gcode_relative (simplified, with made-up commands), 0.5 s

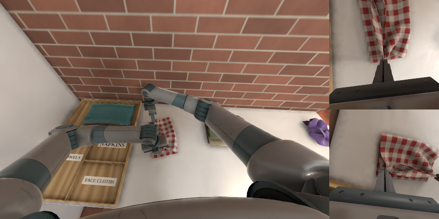R 623 19 855, -13 -2 -99, -98 -12 13, 2. L 385 -10 857, 2 -17 -99, 11 -98 17, 2. Base. Head -7 51. Camera 133 -8 1576, 63 -7 -78, -11 -99 0

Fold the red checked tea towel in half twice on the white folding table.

T1 G91 G1 X-0.3 Y23.6 Z-18.2 A-0.1 B0.3 C-0.5 S0.0
T2 G91 G1 X-3.2 Y21.0 Z-17.8 A-2.7 B-0.4 C-0.2 S0.0
